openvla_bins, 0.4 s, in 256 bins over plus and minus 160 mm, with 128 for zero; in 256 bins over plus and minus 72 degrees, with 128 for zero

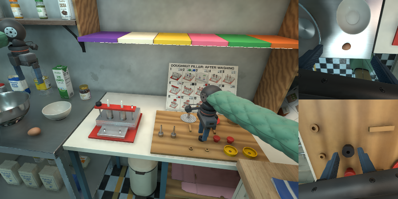R 253 166 743, -1 87 49, -4 -49 87, 42. L -557 -95 736, -1 87 49, 95 16 -28, 110. Base. Camera 551, 1 -87 -49

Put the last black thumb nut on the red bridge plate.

128 137 133 128 128 128 98 128 128 128 128 128 128 255 128 128 128
